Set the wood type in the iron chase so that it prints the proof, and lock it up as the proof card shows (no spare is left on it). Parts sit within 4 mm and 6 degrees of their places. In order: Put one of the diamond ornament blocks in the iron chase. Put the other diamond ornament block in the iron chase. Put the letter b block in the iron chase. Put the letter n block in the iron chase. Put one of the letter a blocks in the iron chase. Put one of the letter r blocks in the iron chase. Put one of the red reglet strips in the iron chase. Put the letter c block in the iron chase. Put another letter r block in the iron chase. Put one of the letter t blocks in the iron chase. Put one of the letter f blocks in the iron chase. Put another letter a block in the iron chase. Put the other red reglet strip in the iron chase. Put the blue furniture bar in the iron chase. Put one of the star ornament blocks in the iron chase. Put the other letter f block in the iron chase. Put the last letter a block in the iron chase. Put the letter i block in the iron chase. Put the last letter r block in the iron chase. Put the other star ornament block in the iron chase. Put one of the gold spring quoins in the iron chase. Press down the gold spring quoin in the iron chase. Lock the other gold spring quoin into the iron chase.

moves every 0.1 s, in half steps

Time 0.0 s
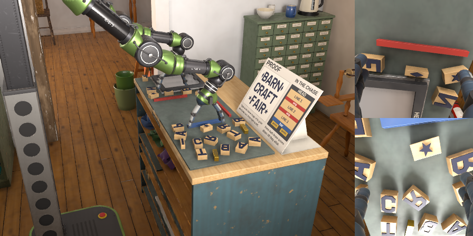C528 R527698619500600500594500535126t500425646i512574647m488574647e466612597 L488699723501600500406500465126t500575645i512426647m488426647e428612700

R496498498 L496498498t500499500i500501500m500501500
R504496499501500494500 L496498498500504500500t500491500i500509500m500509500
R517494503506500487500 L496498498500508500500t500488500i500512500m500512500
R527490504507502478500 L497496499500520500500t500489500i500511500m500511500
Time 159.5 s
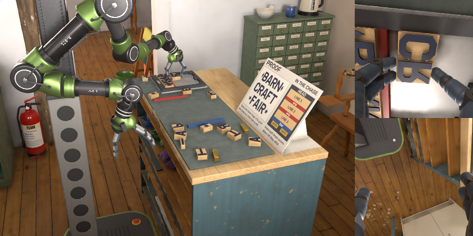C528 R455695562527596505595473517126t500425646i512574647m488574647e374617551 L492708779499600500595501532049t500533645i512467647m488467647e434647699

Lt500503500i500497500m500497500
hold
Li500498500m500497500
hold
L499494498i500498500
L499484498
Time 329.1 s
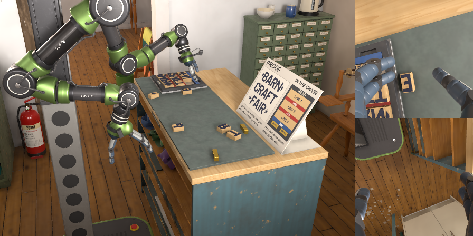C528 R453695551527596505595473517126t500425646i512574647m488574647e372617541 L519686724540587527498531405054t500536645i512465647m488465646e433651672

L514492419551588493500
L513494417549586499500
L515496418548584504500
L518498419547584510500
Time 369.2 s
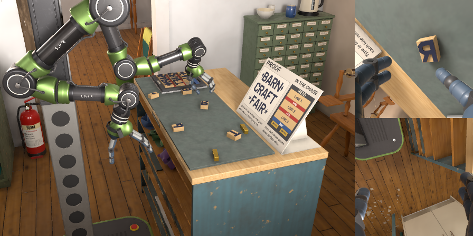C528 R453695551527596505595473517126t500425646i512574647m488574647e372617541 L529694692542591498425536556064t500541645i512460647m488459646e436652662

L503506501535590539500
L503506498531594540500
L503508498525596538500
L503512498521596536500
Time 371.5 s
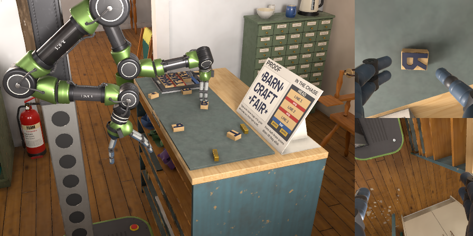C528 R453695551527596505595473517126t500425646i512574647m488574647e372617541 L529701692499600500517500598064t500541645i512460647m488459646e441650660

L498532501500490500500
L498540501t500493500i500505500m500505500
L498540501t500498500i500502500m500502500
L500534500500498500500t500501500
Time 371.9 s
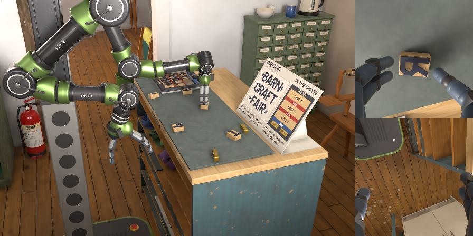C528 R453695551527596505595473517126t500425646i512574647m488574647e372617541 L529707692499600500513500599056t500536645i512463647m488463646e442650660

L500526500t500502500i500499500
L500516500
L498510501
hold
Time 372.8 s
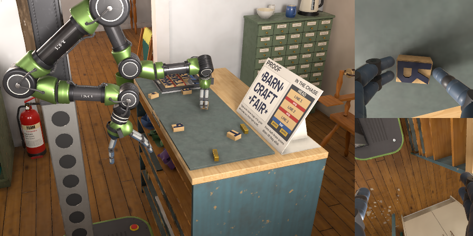C528 R453695551527596505595473517126t500425646i512574647m488574647e372617541 L529711692499600500513500599053t500535645i512465647m488465646e442650660

Lt500495500i500505500m500505500
Lt500495500i500505500m500505500
Lt500501500i500501500m500501500
Lt500495499i500504499m500503499
Lt500489498i500508498m500507499
L499498498t500484496i500511497m500510498
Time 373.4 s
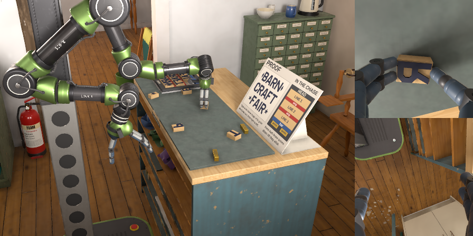C528 R453695551527596505595473517126t500425646i512574647m488574647e372617541 L529711692499600500513500599046t500532645i512469647m488469646e442650660

L499490498t500486496m500511498
L497480499t500486497i500512498m500512498
L497464499
L498452501501500497500
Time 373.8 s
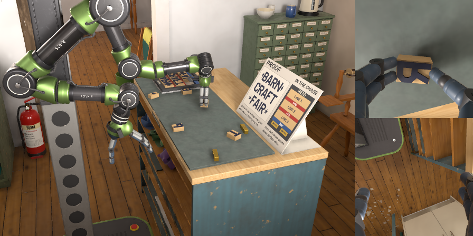C528 R453695551527596505595473517126t500425646i512574647m488574647e372617541 L529707692499600500513500599045t500531645i512469647m488469647e442650660

L497450502503494491500
L494456506505484485500
L490462514506470480500
L490464521503454476500
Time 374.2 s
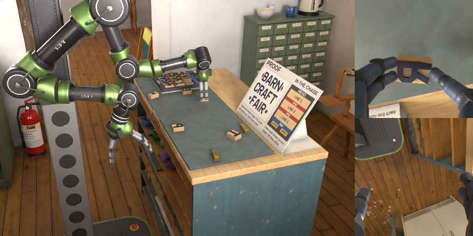C528 R453696551527596505595473517126t500425646i512574647m488574647e372617541 L528700693507600502505497600045t500531645i512469647m488469647e439651660

L488466532501434473500
L488466539497416471500
L485468543494408468500
L485466546491404465500
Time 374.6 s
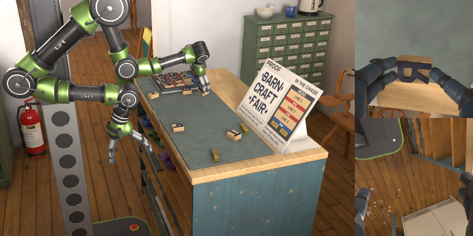C528 R453695551527596505595473517126t500425646i512574647m488574647e372617541 L527694700524597509455503589045t500531645i512469647m488469647e438651661

L483466547489406462500
L483468547487406458500
L485474546483408456500
L485480546480408456500
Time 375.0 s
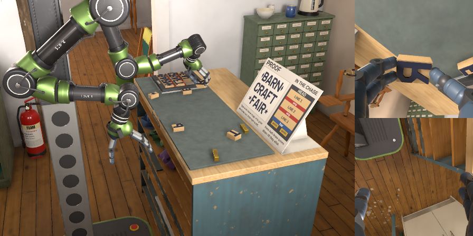C528 R453695551527596505595473517126t500425646i512574647m488574647e372617541 L525689709540590519418526551045t500531645i512469647m488469647e437651663

L485484546478412452500
L485486546475414452500
L484488544472416454500
L484490544467416457500
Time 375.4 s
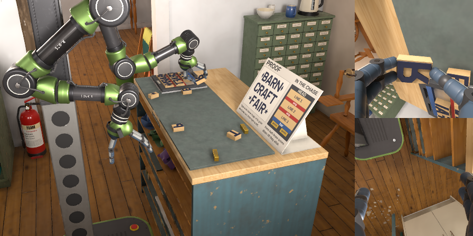C528 R453695551527596505595473517126t500425646i512574647m488574647e372617541 L523686717552580529416554501045t500531645i512469647m488469647e433652664

L485494546461418463500
L486496548456418466500
L488496547456420469500
L488498547454420470500
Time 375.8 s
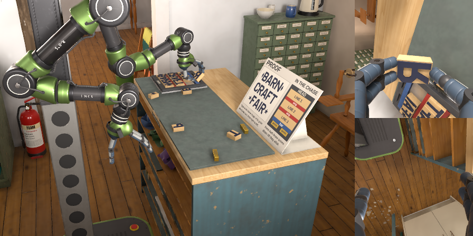C528 R453695551527596505595473517126t500425646i512574647m488574647e372617541 L520686725552578535440562450045t500531645i512469647m488469647e432652667

L488500547451418477500
L486502548447418485500
L486504548445416493500
L486508548444414499500
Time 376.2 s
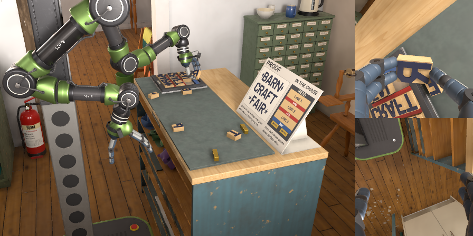C528 R453695551527596505595473517126t500425646i512574647m488574647e372617541 L518687733541585533479544413045t500531645i512469647m488469647e435650673

L489508548445412500500
L490506547449410502500
L490506547453408505500
L490508547456408505500
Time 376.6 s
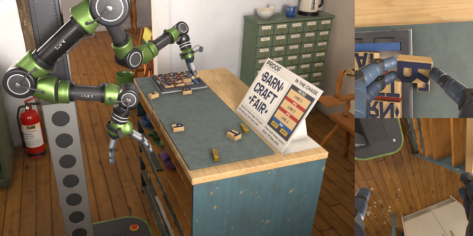C528 R453695551527596505595473517126t500425646i512574647m488574647e372617541 L516689741524594524529516406045t500531645i512469647m488469647e439647682

L490510547461406506500
L490510547466404506500
L490512547471402507500
L488518547474402508500
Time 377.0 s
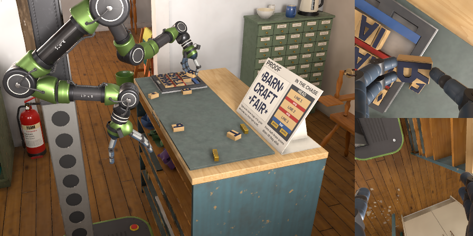C528 R453695551527596505595473517126t500425646i512574647m488574647e372617541 L514691750509599513576502435045t500531645i512469647m488469647e441645688

L489520545478402507500
L489520545483402507500
L488520547488402508500
L486522545491404508500
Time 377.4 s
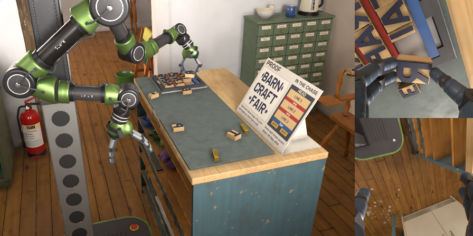C528 R453695551527596505595473517126t500425646i512574647m488574647e372617541 L512695758499600504599502487045t500531645i512469647m488469647e441643690

L489520541493414507500
L490520533494428506500
L494520523497448507500
L496520512497466507500
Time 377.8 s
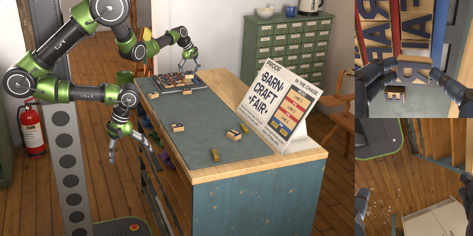C528 R453695551527596505595473517126t500425646i512574647m488574647e372617541 L511699763494600499596506527045t500531645i512469647m488469647e443642692

hold
L498504501501492502500
hold
hold
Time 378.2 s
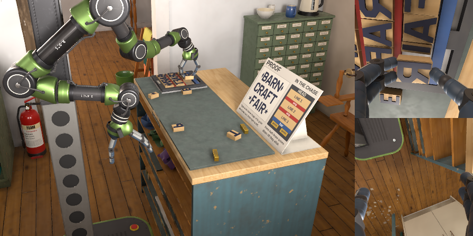C528 R453695551527596505595473517126t500425646i512574647m488574647e372617541 L511700764493600498594508532045t500531645i512469647m488469647e444642692

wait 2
L502502496501500502500
L504506495
L504514495
L502520496501500502500
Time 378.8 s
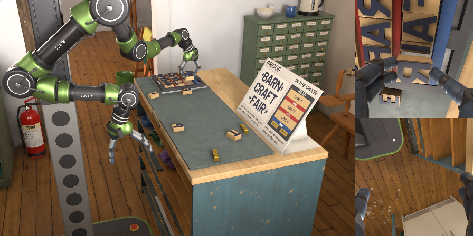C528 R453695551527596505595473517126t500425646i512574647m488574647e372617541 L511702764492600498594508532045t500531645i512469647m488469647e444642692

L501522497
L499518498
L497514502
L496512505
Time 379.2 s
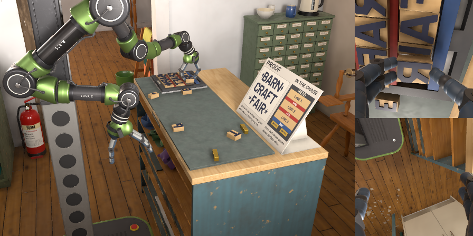C528 R453695551527596505595473517126t500425646i512574647m488574647e372617541 L511705764491600499594509532045t500531645i512469647m488469647e444641693

hold
L498504501
hold
hold
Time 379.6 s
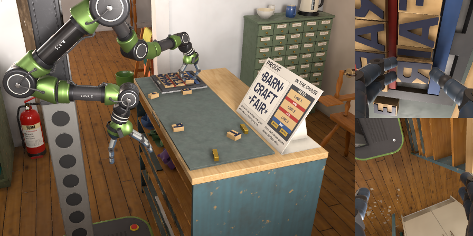C528 R453695551527596505595473517126t500425646i512574647m488574647e372617541 L511707764491600499594509532045t500531645i512469647m488469647e445641693

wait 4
L499496496
hold
hold
hold
L499498498t500490498i500509498m500509498
Lt500496499i500503499m500503499
Lt500501500i500499500m500499500
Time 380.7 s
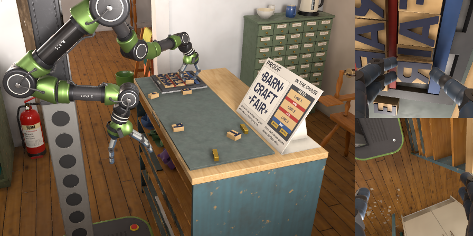C528 R453695551527596505595473517126t500425646i512574647m488574647e372617541 L511707764491600499594509532045t500531645i512469647m488469647e444641693

Lt500502500i500498500m500498500
Lt500503500i500497500m500497500
Lt500503500i500497500m500497500
Li500497500
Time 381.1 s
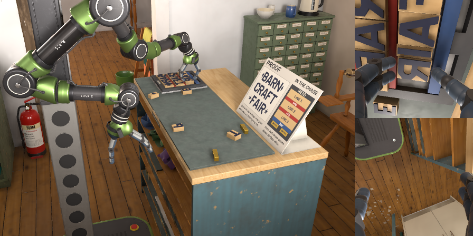C528 R453695551527596505595473517126t500425646i512574647m488574647e372617541 L511707764491600499594509532053t500535645i512465647m488465647e444641693

Lt500502500
L499496498i500499500
L499488498
L499476498
L499462498
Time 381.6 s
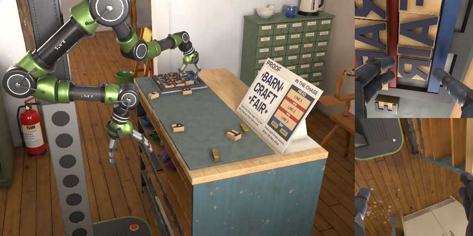C528 R453695551527596505595473517126t500425646i512574647m488574647e372617541 L511705764491600499594509532055t500536645i512464647m488465647e444641693

L498450497
L492450491500498500500
L485456484500496500500
L467464469501494497500
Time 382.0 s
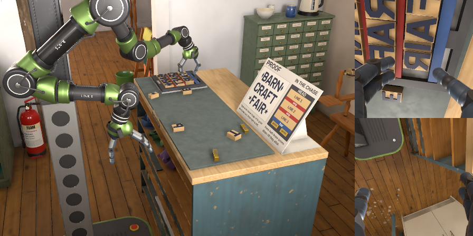C528 R453695551527596505595473517126t500425646i512574647m488574647e372617541 L510697763491600499594509533055t500536645i512464647m488465647e443642691

L450470456501490497500
L428480437501486497500
L412488424501482497500
L401498415502482496500
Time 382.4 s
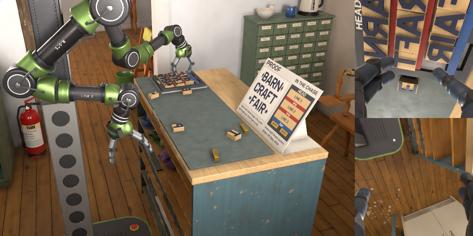C528 R453695551527596505595473517126t500425646i512574647m488574647e372618541 L500694754494600499591506540055t500536645i512464647m488465647e434649681

L397502412502480496500
L396504411502480496500
L397502412502480496500
L397504412499480496500
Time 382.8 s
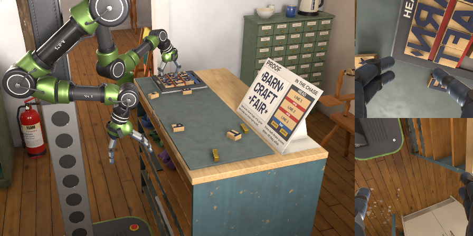C528 R453695551527596505595473517126t500425646i512574647m488574647e372618541 L482694740497600500586503550055t500536645i512464647m488465647e419654662

L399506416499480496500
L410514425501482497500
L428520437501486497500
L450528454499490498500
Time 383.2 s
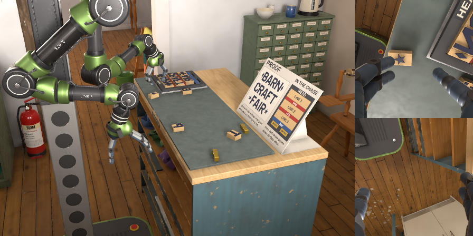C528 R453695551527596505595473517126t500425646i512574647m488574647e372618541 L466696727500600500580500559055t500536645i512464647m488465647e407654644

L467530469
L482522483500496500500
L493512493
hold
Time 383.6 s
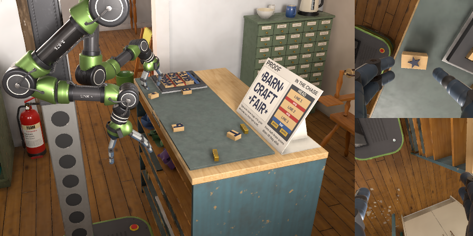C528 R453695551527596505595473517126t500425646i512574647m488574647e372617541 L462700723500600500579500562055t500536645i512464647m488465647e403652638

hold
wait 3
L500502500
L501502502
hold
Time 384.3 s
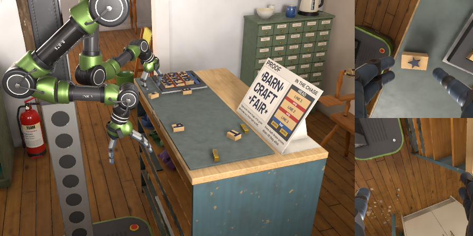C528 R453695551527596505595473517126t500425646i512574647m488574647e372617541 L462700723500600500579500562055t500536645i512464647m488465647e403652639

hold
hold
L504516495t500502500i500498500m500498500
L507534493
L506544491
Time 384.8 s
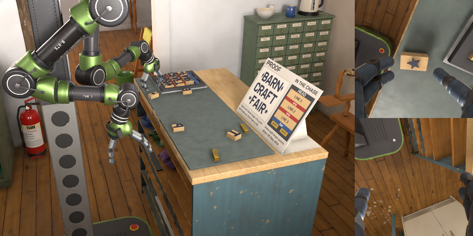C528 R453695551527596505595473517126t500425646i512574647m488574647e372617541 L463703722500600500579500562057t500538645i512463647m488464647e403652639

L504544495
L503536498
L503528501
L500518500
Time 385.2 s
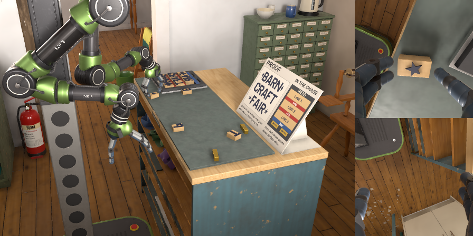C528 R453695551527596505595473517126t500425646i512574647m488574647e372617541 L463710722500600500579500562058t500538645i512463647m488463646e403652638

L500510500
hold
hold
hold
Lt500496500i500504500m500504500
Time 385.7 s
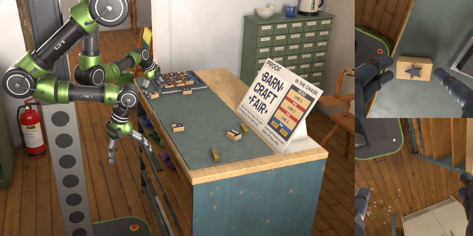C528 R453695551527596505595473517126t500425646i512574647m488574647e372617541 L463711722500600500579500562058t500538645i512463647m488463646e403652638

Lt500495500i500505500m500505500
Li500505500m500505500
Lt500495500i500505500m500505500
Lt500496500i500505500m500505500
Lt500501500i500505500m500501500
Lt500496499i500504499m500503499
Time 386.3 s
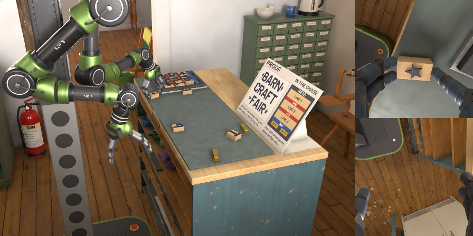C528 R453695551527596505595473517126t500425646i512574647m488574647e372617541 L463711722500600500579500562048t500533645i512469647m488469647e403652638

Lt500489498i500507498m500507498
Lt500484496i500510497m500510497
L502490499m500510498
L502480499i500511498m500511498
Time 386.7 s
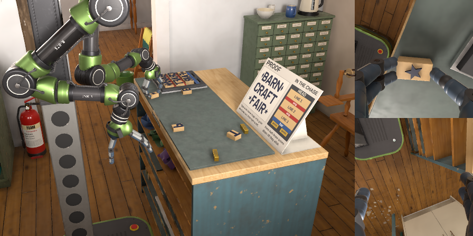C528 R453695551527596505595473517126t500425646i512574647m488574647e372617541 L463711722500600500579500562045t500531645i512469646m488469646e403652638

L501462497
L503448498
L509444503498502501500
L520446513498504501500
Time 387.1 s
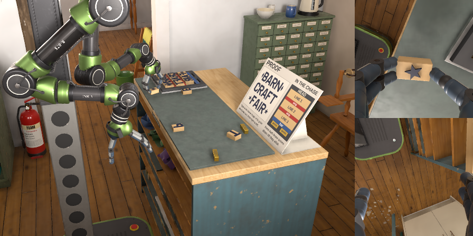C528 R453695551527596505595473517126t500425646i512574647m488574647e372617541 L464703722500600500579500562045t500531645i512469647m488469646e403652639

L540452529499508503500
L561462546498512504500
L586474565498518504500
L608484580498522504500
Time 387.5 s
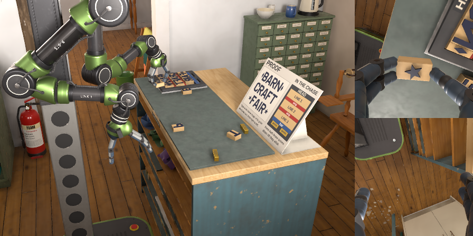C528 R453695551527596505595473517126t500425646i512574647m488574647e372617541 L473696728498600499583502556045t500531645i512469647m488469646e410654650

L619490587498524504500
L626492587498524504500
L627494584498524504500
L626496582498524504500
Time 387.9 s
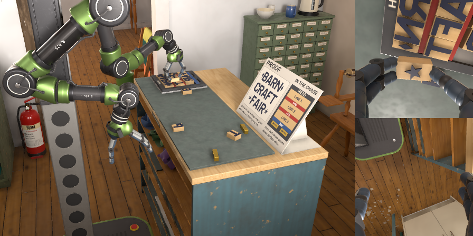C528 R453695551527596505595473517126t500425646i512574647m488574647e372617541 L494695743495600498590506544045t500531645i512469647m488469646e426652671

L610504573498522504500
L593512561499518503500
L565524541498512501500
L543528525500508500500
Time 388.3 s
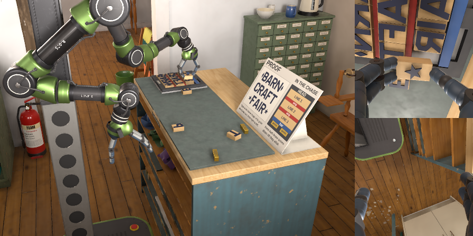C528 R453695551527596505595473517126t500425646i512574647m488574647e372617541 L511697755492600497594509534045t500531645i512469647m488469646e441645686

L521522510
hold
hold
hold
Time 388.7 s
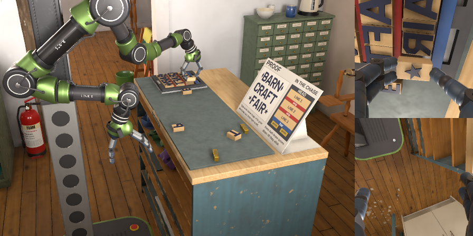C528 R453695551527596505595473517126t500425646i512574647m488574647e372617541 L513700756492600497594509532045t500531645i512469647m488469646e443644688

hold
hold
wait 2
L496496498
hold
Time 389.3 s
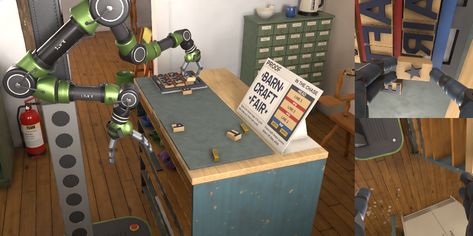C528 R453695551527596505595473517126t500425646i512574647m488574647e372617541 L513700756492600497594509532045t500531645i512469647m488469646e443644688

hold
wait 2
L502500496
L506502494502498499500
L506506494
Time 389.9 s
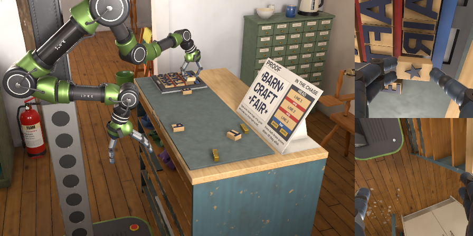C528 R453695551527596505595473517126t500425646i512574647m488574647e372617541 L514700756492600497594508532045t500531645i512469647m488469646e443644688

L502510496
L501512497
L501514497
L500510500
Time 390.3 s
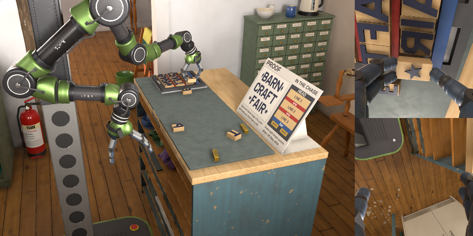C528 R453695551527596505595473517126t500425646i512574647m488574647e372617541 L514703756492600498594508533045t500531645i512469647m488469646e443644688

L498508501
L498508501
L500510500
hold
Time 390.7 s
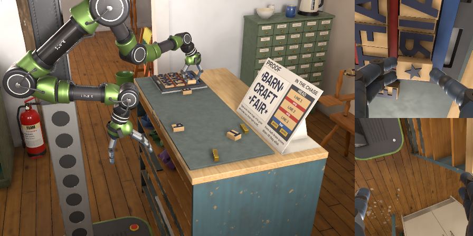C528 R453695551527596505595473517126t500425646i512574647m488574647e372617541 L514705756492600498594508533045t500531645i512469647m488469646e443644688

L501504497
L501506497
L499508496
L499506498
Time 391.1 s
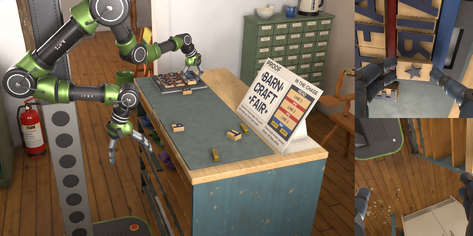C528 R453695551527596505595473517126t500425646i512574647m488574647e372617541 L514706756492600498594508533045t500531645i512469647m488469646e444644688

L499502498
L499500498
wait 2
Lt500493499i500506499m500506499
Lt500499500i500501500m500501500
Lt500502500i500499500m500499500
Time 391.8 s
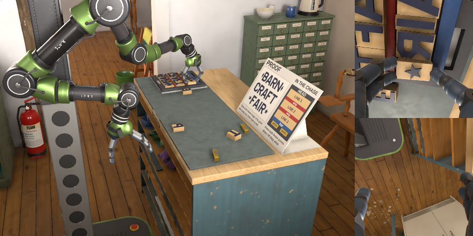C528 R453695551527596505595473517126t500425646i512574647m488574647e372617541 L514707756492600498594508533047t500532645i512468647m488468646e444644688

Lt500502500i500497500m500497500
Lt500503500i500497500m500497500
Lt500502500
Li500498500
Lt500501500m500499500
L499494498t500501501m500499500
